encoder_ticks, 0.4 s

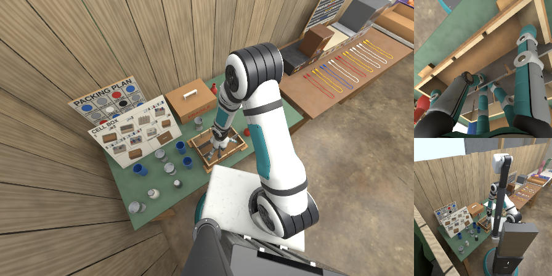R joints -36 48 125 -25 7 15, 375 217 69, 4 -3 -100, 68 73 0, 1, tips 0 -4 145, 97 -32 142, 6 9 148, -5 9 148, -100 -32 140. Torso joints 861. Base. Camera 2 204 965, 41 10 -90, 24 -97 0
1635,2590,3473,1759,2125,2213,1,0,-4,145,97,-32,142,6,9,148,-5,9,148,-100,-32,140,861,0,0,2048

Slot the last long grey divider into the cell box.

1636,2604,3468,1736,2122,2236,10,1,15,131,99,-32,140,-9,-9,134,9,-9,133,-100,-32,140,861,0,0,2048
